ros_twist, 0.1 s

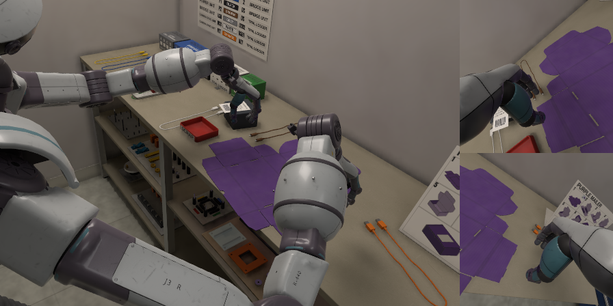R 776 -301 1007, -15 -5 -99, 97 -21 -13, 70, tips 21 13 153, 30 103 155, 6 103 155. L 884 216 975, -11 2 -99, -98 16 12, 50, tips 22 -23 153, 30 -93 155, 6 -93 154. Base. Camera 69 -759 1697, 51 65 -57, 81 -58 6

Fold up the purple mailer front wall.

right_twist: {linear: {x: 0.112, y: 0.168, z: -0.125}, angular: {x: 0.14, y: -0.03, z: 0.17}}
right_gripper: {position: 0.070}
right_thumb: {thumb_x: 0.000, thumb_y: 0.000, thumb_z: 0.000}
right_index: {index_x: 0.000, index_y: 0.000, index_z: 0.000}
right_middle: {middle_x: 0.000, middle_y: 0.000, middle_z: 0.000}
left_twist: {linear: {x: 0.007, y: 0.007, z: -0.049}, angular: {x: 0.00, y: 0.00, z: 0.00}}
left_gripper: {position: 0.050}
left_thumb: {thumb_x: 0.000, thumb_y: 0.000, thumb_z: 0.000}
left_index: {index_x: 0.000, index_y: 0.000, index_z: 0.000}
left_middle: {middle_x: 0.000, middle_y: 0.000, middle_z: 0.000}
cmd_vel: {linear: {x: 0.000, y: 0.000}, angular: {z: 0.00}}
